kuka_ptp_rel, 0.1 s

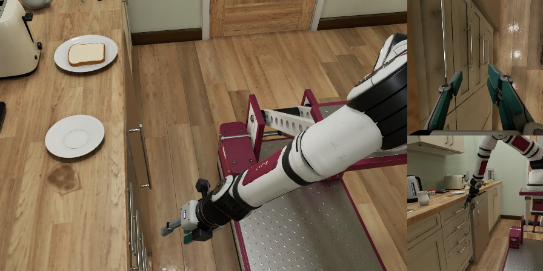R joints 37 60 -34 115 -19 -4 -29, 362 -517 219, -24 -45 -86, 2 88 -47, 47. Torso joints 472. Camera 809 -530 1055, -66 11 -74, 15 99 1

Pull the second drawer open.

PTP_REL {A1 -0.46, A2 4.94, A3 -1.23, A4 -3.09, A5 1.95, A6 -1.20, A7 1.31}
GRIP(40.9)
